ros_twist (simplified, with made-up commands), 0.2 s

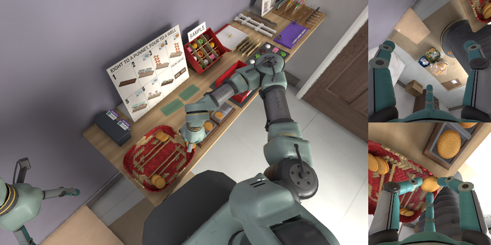R 375 -202 71, 2 0 -100, -98 -18 -2, 35, tips 0 -26 146, 23 14 145, -21 13 146. L 378 303 294, 0 0 -100, 0 -100 0, 142, tips 0 82 147, 71 -41 147, -71 -41 147. Base. Camera 109 100 873, 38 -37 -85, -63 -77 5

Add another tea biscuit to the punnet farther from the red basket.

right_twist: {linear: {x: 0.028, y: -0.121, z: 0.000}, angular: {x: -0.02, y: 0.10, z: 0.00}}
right_gripper: {position: 0.020}
right_thumb: {thumb_x: 0.000, thumb_y: 0.000, thumb_z: 0.000}
right_index: {index_x: 0.000, index_y: 0.000, index_z: 0.000}
right_middle: {middle_x: 0.000, middle_y: 0.000, middle_z: 0.000}
left_twist: {linear: {x: 0.000, y: 0.000, z: 0.000}, angular: {x: 0.00, y: 0.00, z: 0.00}}
left_gripper: {position: 0.142}
left_thumb: {thumb_x: 0.000, thumb_y: 0.000, thumb_z: 0.000}
left_index: {index_x: 0.000, index_y: 0.000, index_z: 0.000}
left_middle: {middle_x: 0.000, middle_y: 0.000, middle_z: 0.000}
cmd_vel: {linear: {x: 0.000, y: 0.000}, angular: {z: 0.00}}
